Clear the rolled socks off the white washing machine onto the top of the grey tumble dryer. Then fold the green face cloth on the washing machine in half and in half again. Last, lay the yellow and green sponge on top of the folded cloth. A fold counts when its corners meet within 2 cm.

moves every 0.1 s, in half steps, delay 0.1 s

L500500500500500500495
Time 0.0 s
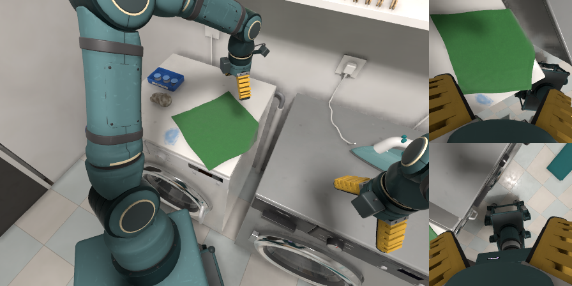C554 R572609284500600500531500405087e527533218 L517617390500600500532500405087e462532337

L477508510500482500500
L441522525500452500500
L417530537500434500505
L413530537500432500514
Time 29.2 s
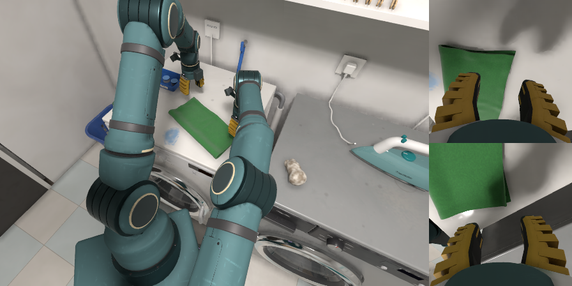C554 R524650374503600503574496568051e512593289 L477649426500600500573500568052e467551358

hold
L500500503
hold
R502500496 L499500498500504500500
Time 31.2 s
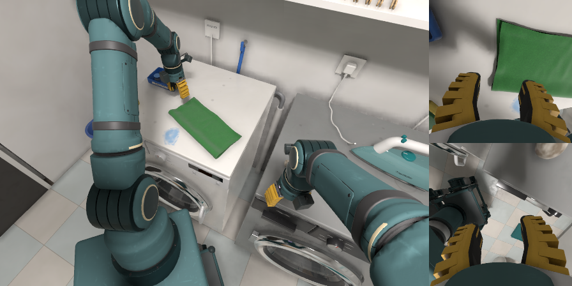C554 R546635300501600501599499514051e536542231 L463650420507599492568489427052e450549358

R535478395497526502500 L500500500500500500500
R530482408498522501500
R516490452
hold
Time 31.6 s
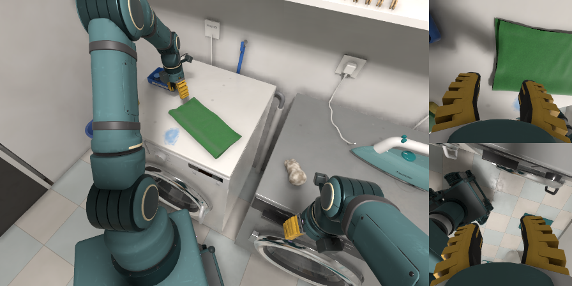C554 R553631279500600501600500497051e533535213 L463649420507599492567489427052e450549358

R501500504498500501500
hold
hold
R500500500
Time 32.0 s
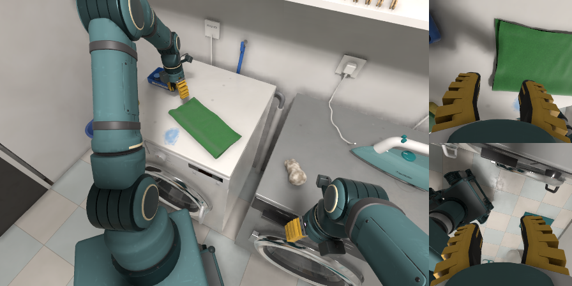C554 R553631279500600500600500497051e532535212 L463650420507599492567489427052e450549358

hold
R502500499
hold
hold
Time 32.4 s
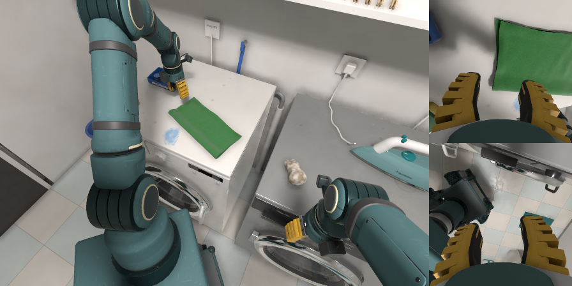C554 R553631279500600500600500498051e532535212 L463650420507599492567489427052e450549358

hold
L510538503
L519572505
L521578507
L514564505
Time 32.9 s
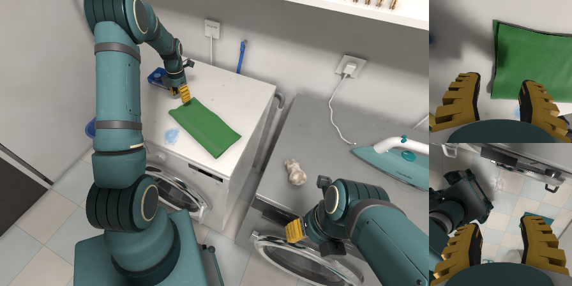C554 R553631279500600500600500497051e532535212 L465658421507599492567489427052e452554362

L506552501
L503540500
L500524500
hold
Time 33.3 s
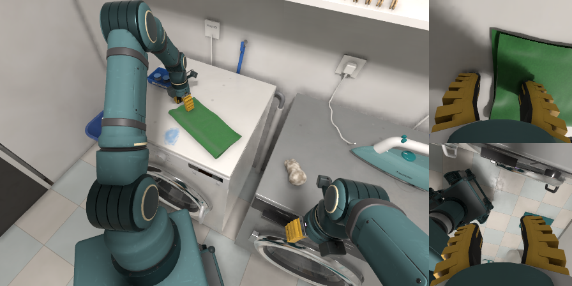C554 R553631279500600500600500497051e532535212 L466669422507599492567490427052e453561367

L502510499
hold
L503510498499500498460
L508510491499500498460
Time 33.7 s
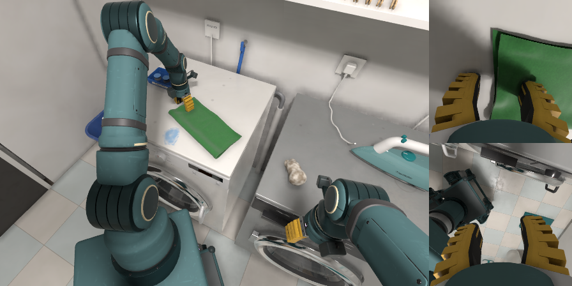C554 R553631278500600500600500497051e532535212 L466669422507600493567491427051e454560367

L515510483497500500460
L521510478
L522510476495502496460
L518512481496502498468
